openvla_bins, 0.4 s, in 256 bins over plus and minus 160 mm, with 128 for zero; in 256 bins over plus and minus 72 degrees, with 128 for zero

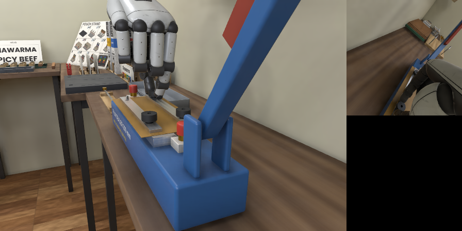R -37 -57 514, 0 95 31, 49 27 -83, 6, tips 22 46 176, 22 85 178, 9 61 101, -14 57 90, -30 56 81. Base. Camera 205, 0 -95 -31

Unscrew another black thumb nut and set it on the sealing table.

128 128 129 128 72 110 0 129 129 128 129 127 128 128 128 123 128 129 123 128 130 124 128 128 128
